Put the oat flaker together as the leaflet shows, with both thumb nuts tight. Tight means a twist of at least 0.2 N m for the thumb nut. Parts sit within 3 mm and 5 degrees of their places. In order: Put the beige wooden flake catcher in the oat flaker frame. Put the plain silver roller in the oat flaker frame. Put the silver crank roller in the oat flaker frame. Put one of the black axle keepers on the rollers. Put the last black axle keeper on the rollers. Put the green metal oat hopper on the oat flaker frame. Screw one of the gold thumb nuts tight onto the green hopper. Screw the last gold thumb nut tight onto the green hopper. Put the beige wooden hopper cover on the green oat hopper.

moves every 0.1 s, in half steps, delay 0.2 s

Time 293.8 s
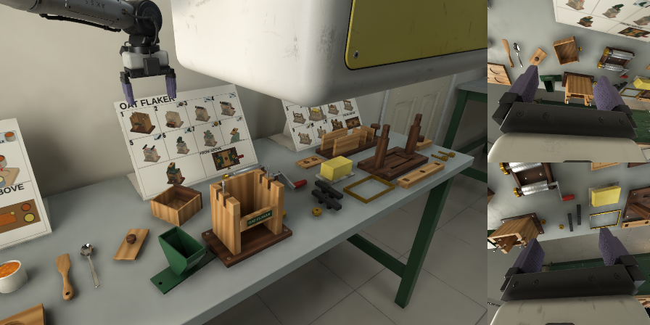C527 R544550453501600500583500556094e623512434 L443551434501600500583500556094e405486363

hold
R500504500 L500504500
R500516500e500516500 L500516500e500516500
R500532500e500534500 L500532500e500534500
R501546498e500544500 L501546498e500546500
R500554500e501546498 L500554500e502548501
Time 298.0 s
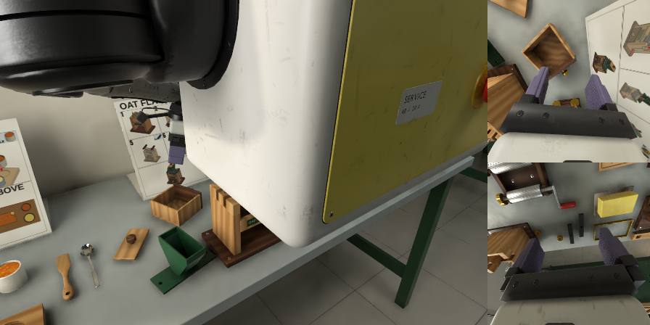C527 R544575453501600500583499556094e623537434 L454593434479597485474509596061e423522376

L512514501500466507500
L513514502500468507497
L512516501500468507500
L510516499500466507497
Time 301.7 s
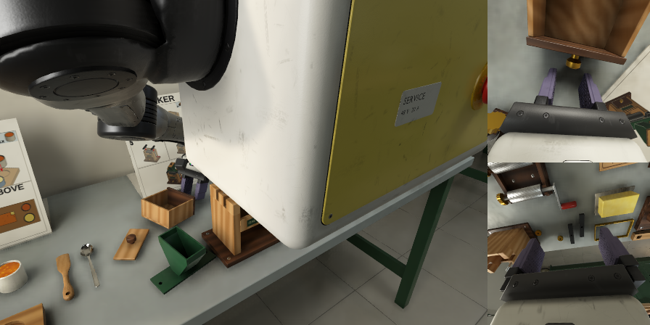C527 R544575453501600500583499556094e623537434 L462622433481593468414500551041e448542380

hold
L502500501500500500506
hold
L500500500
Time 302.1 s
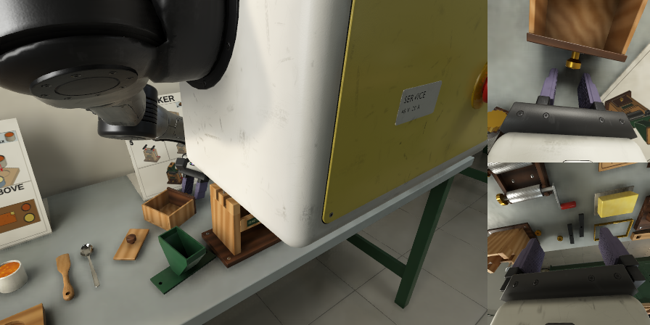C527 R544575453501600500583499556094e623537434 L462622433481593468414500551036e449542380

L500500500500500500464
hold
hold
hold
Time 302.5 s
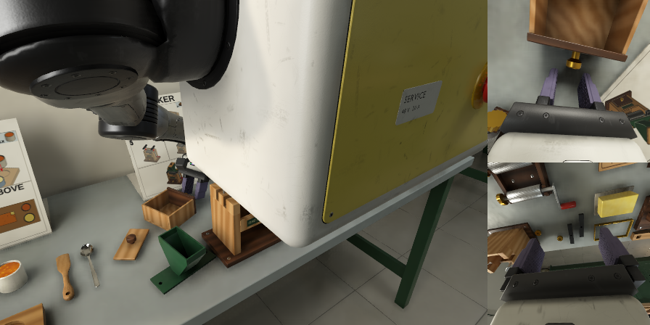C527 R544575453501600500583500556094e623537434 L463623433481593468414500551030e449542380

hold
hold
hold
hold
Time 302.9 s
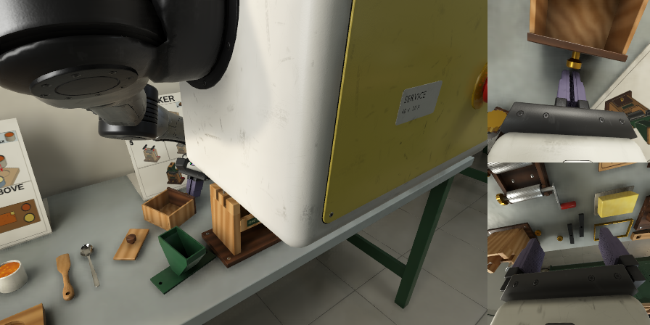C527 R544575453501600500583500556094e623537434 L463623433481593468414500551000e449542380

hold
hold
L500500500500500500538
hold
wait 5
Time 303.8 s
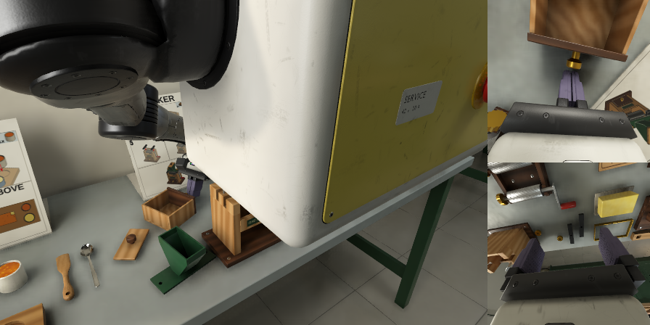C527 R544575453501600500583500556094e623537434 L463623433481593468414500551009e449542380

hold
hold
hold
L498500499
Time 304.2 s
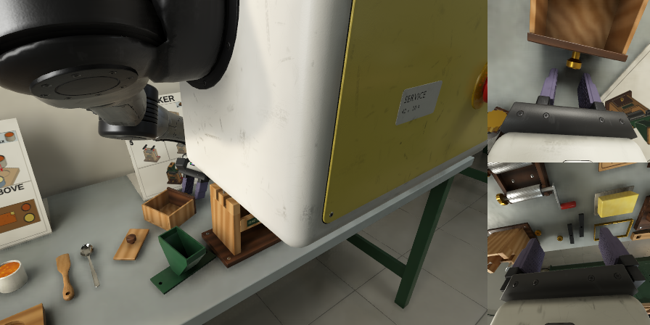C527 R544575453501600500583500556094e623537434 L463623433481593468414500551038e449542380

hold
L496500495
L494500491500502500500
L492500487
L489498483500502500500
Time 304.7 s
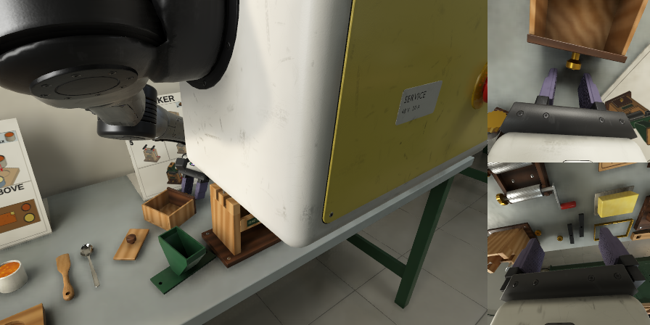C527 R544575453501600500583499556094e623537434 L462623433481593468414500551038e448542379

L489498483500504500500
L490500486
L495500489
L497500493
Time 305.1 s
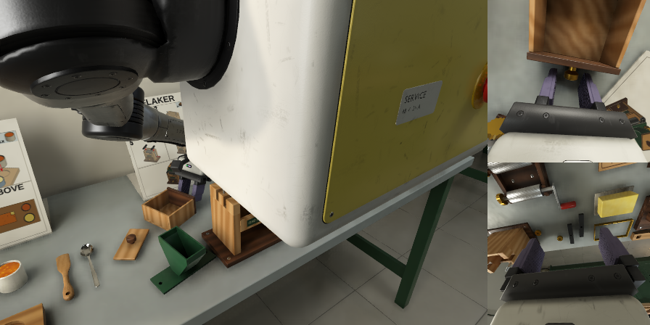C527 R544575453501600500583500556094e623537434 L460622429480593469416500554038e441541377

L498500496
hold
hold
hold
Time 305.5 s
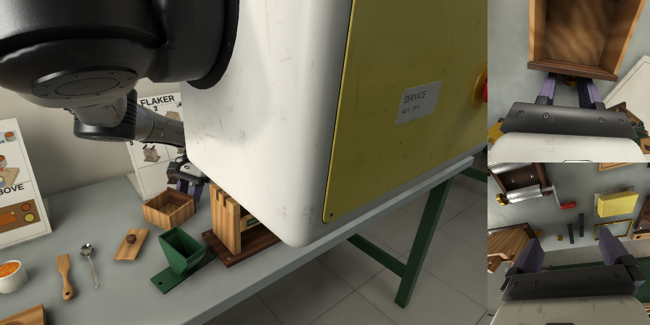C527 R544575453501600500583500556094e623537434 L459622428480593469416500554038e440541377

L500500500500502500494
hold
L500500500500500500500
hold
L500500500500500500494
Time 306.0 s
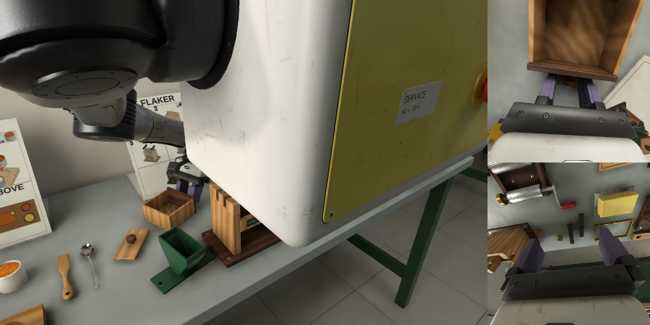C527 R544575453501600500583500556094e623537434 L459622428479593469416500554038e440541377

hold
L500500500500500500494
hold
L500500500500500500494
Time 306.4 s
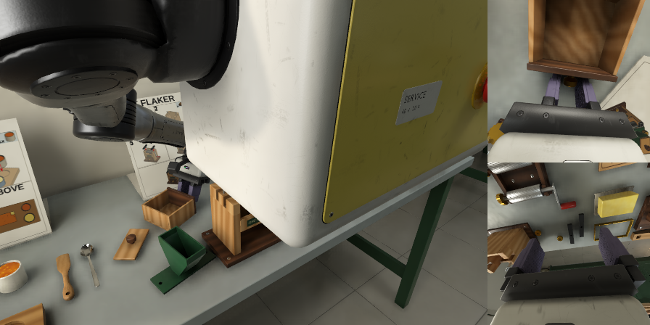C527 R544575453501600500583500556094e623537434 L459622428479593469416500554023e440541377

hold
hold
hold
L500500500500500500494
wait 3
L500496500500500500490
L500490500
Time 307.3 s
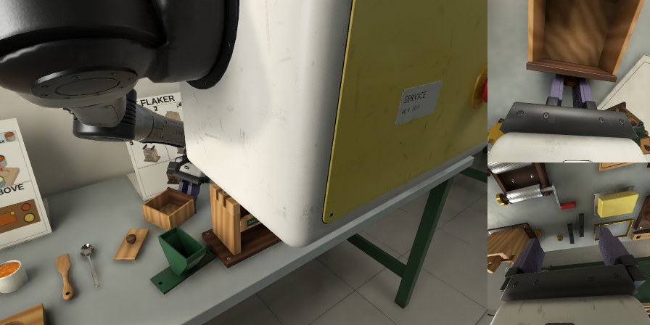C527 R544575453501600500583500556094e623537434 L459622428480593469416500554019e440541377

L498482499
L498474496
L499462494
L498454496
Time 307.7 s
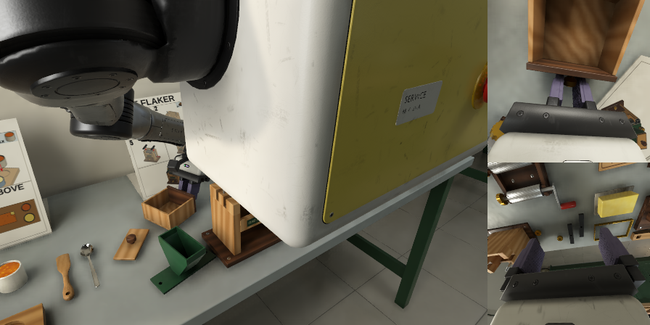C527 R544575453501600500583500556094e623537434 L459620427480593469416500554019e438540377

L498452496
L499454494
L499460494
L499468494
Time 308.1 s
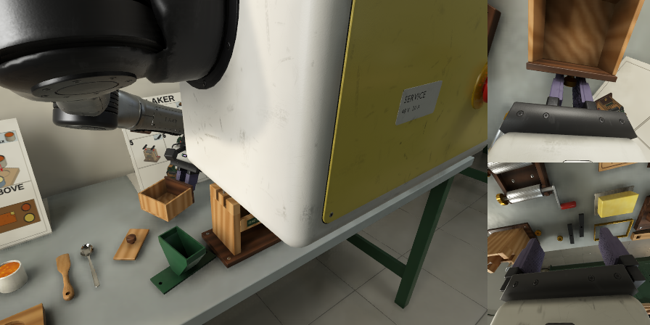C527 R544575453501600500583500556094e623537434 L459610426480593469416499554019e431534376

L499478497
L499488497
L500494500
hold
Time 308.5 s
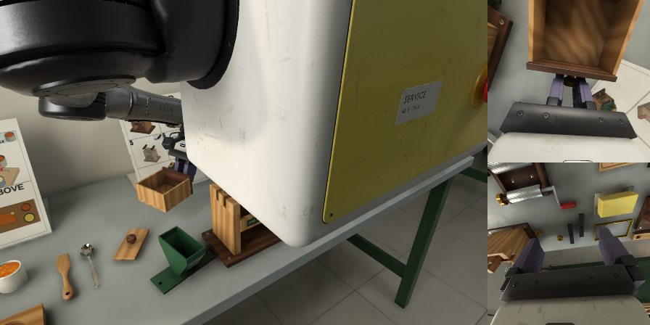C527 R544575453501600500583500556094e623537434 L459604425480593469416500554019e428531376

hold
hold
L499494494500502500500
L496488488500504500500
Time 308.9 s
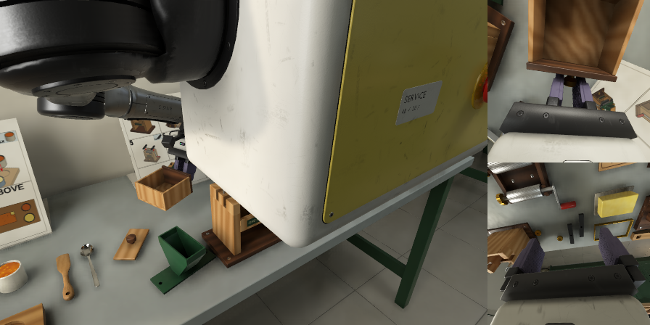C527 R544575453501600500583499556094e623537434 L459604425480593469416500554019e428531376

L494480477500508500500
L492470466499512502500
L489458452499516502500
L486452442498520499500
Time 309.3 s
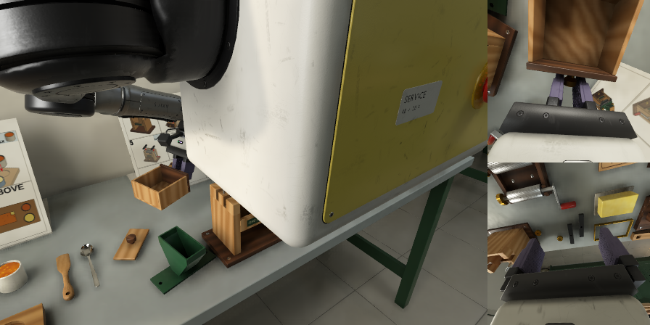C527 R544575453501600500583500556094e623537434 L458600422478593471419499558019e425529374

L488454435498522499500
L493460431497522501500
L502470429497524501500
L508480431497526501500
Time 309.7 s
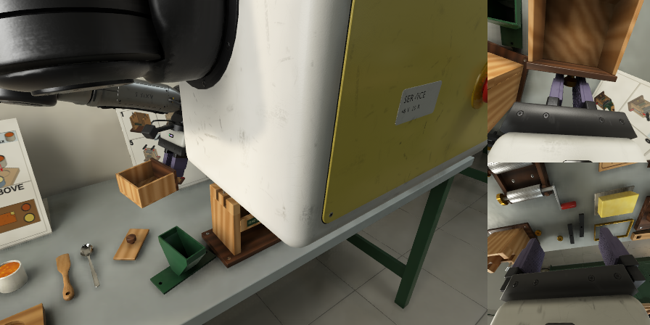C527 R544575453501600500583500556094e623537434 L455590407473593475430499571019e411521367

L515488431499526502500
L519494431500526500500
L523498429498526499500
L527500431497526501500
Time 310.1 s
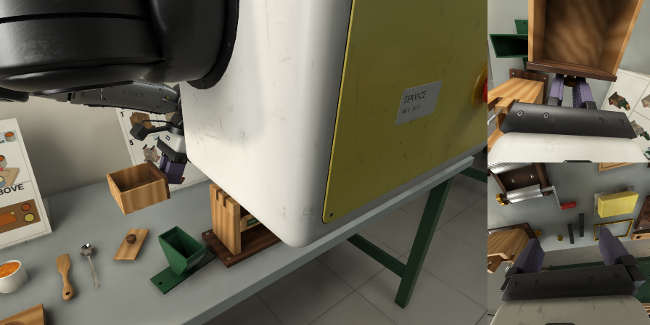C527 R544575453501600500583500556094e623537434 L458587394469593480443499582019e407519363

L533502433499526502500
L539502435500524500500
L545504436500522500500
L551506438499522502500
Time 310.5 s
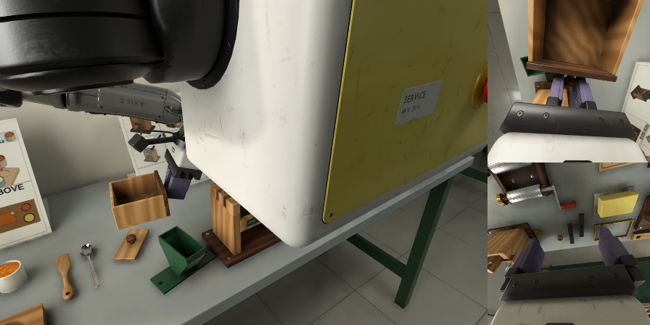C527 R544575453501600500583500556094e623537434 L465587377466593487463499593019e406521362

L554508440497522501500
L557510444498522499500
L559512448500522500500e558526539
L562514450500522500500e574510554
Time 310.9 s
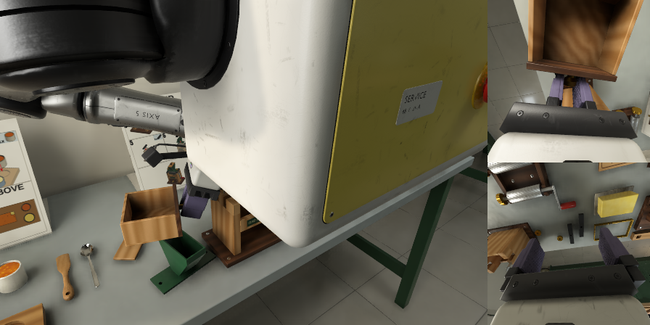C527 R544575453501600500583499556094e623537434 L475588366464593491477500597019e412525366

L562516457500524500500
L559516465500526500500
L558518471497526501500
L560522475499526502500
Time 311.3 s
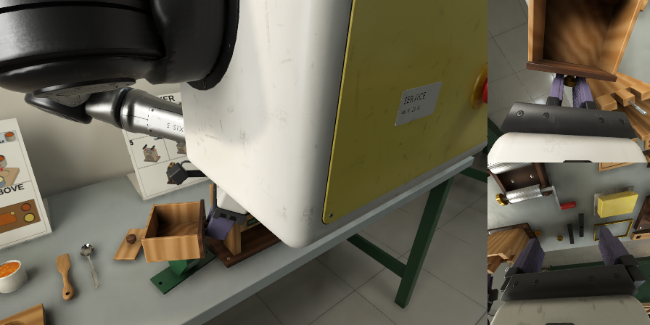C527 R544575453501600500583499556094e623537434 L490592355463593500497499600019e431532377

L562524479500526500500
L562524479500526500500
L564522480500526500500e576536505
L563522482500526500500
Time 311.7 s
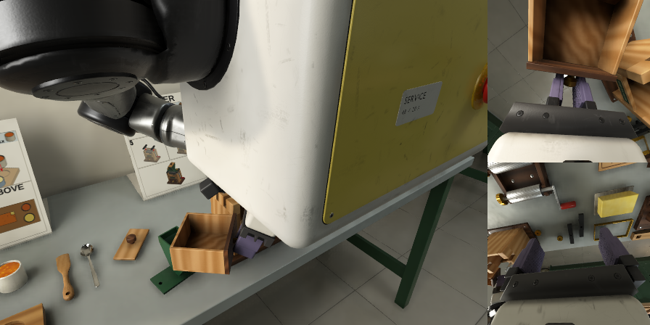C527 R544575453501600500583499556094e623537434 L503597350463593506517500599019e448539381

L554518483500522500500
L542514487500516500500
L527510492500510500500
L515506496500506500500
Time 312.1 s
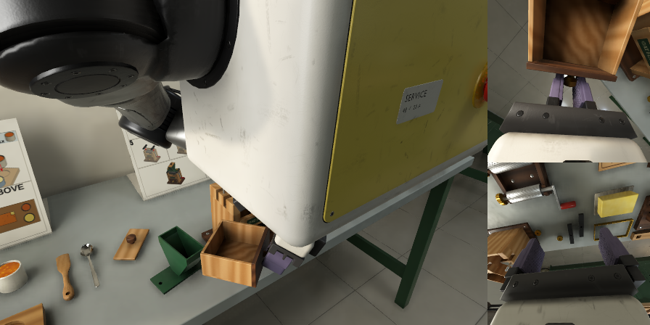C527 R544575453501600500583499556094e623537434 L514601347465593512532500595019e460544381

L507502497500504500500
hold
hold
hold
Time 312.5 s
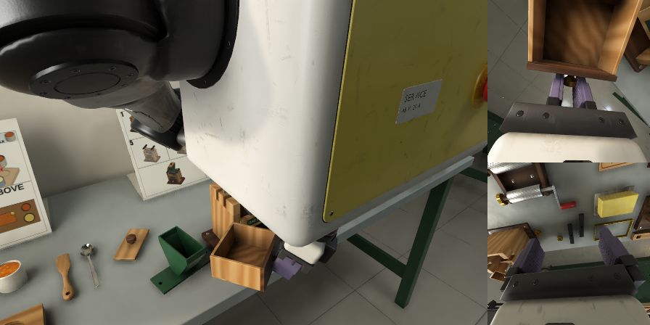C527 R544575453501600500583499556094e623537434 L517602346465593513536500593019e465545381

L502500501500502500500e496510495
L503502502500504500500e494516491
L506506502500508500500e498516492
L509508504502512501500e504514493
L513514506502516501500
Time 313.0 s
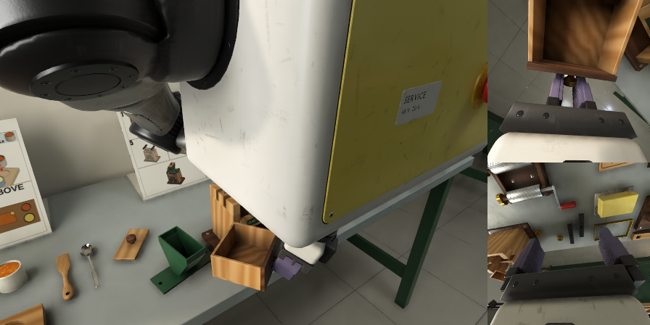C527 R544575453501600500583500556094e623537434 L518603346466593514538500593019e464548380

L517516507500518500500e511512495
L519518508500520500500e504522486
R500500500 L517518507500520500500e501526481
L517518507500522500500e501522484
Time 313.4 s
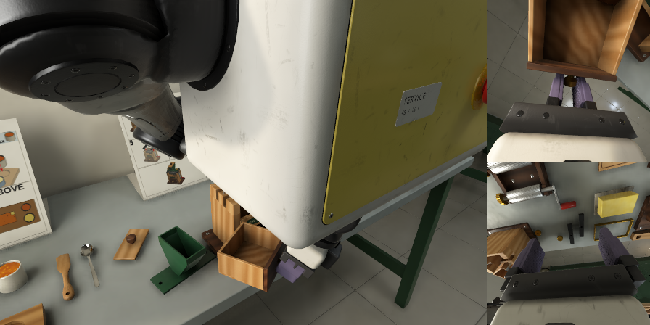C527 R544575453501600500583499556094e623537434 L520606347467593518548500588019e466550379

L517518507500522500500
L516516508500522500500e507512493
L515516510502520501500e501518488
L511518509500520500500
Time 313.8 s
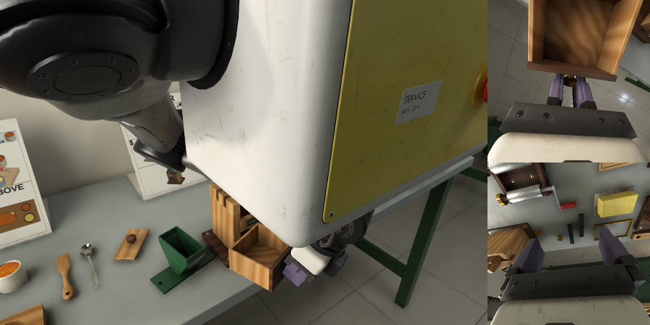C527 R544575453501600500583499556094e623537434 L524610349471593523563500578019e467555376

L508518513500522500500e496506495
L505518518500522500500e489512491
L503516517500520500500
L503514514500516500500e494500498
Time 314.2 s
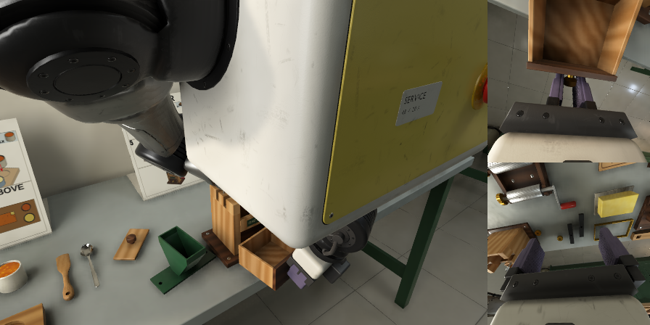C527 R544575453501600500583499556094e623537434 L527614352475593528575500567019e466557374

L503510514502512501500e492504494
L502508508502508501500e491510492
L502504504500506500500e491510492
hold
